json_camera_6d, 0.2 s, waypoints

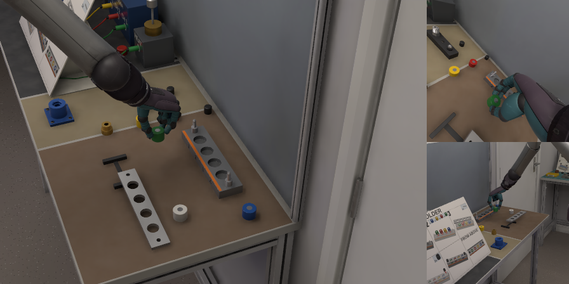R -123 -28 1479, -2 77 64, 79 -38 49, 22, tips 15 27 125, 24 64 126, 6 64 125, -10 42 56, -22 42 51. Base. Camera 1021, 1 -77 -64
{"arm": {"position": [-0.123, -0.028, 1.479], "rotation": [-0.614, -0.514, 0.599, 0.789, -0.376, 0.485], "gripper": 0.022, "thumb": [0.015, 0.027, 0.125], "index": [0.024, 0.064, 0.126], "middle": [0.006, 0.064, 0.125], "ring": [-0.010, 0.042, 0.056], "little": [-0.022, 0.042, 0.051]}, "base": [0.000, 0.000, 0.000]}

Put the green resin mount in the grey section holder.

{"arm": {"position": [-0.065, -0.052, 1.509], "rotation": [-0.459, -0.573, 0.679, 0.888, -0.282, 0.363], "gripper": 0.008, "thumb": [0.017, 0.042, 0.121], "index": [0.022, 0.054, 0.123], "middle": [0.006, 0.060, 0.123], "ring": [-0.010, 0.043, 0.056], "little": [-0.021, 0.041, 0.051]}, "base": [0.000, 0.000, 0.000]}
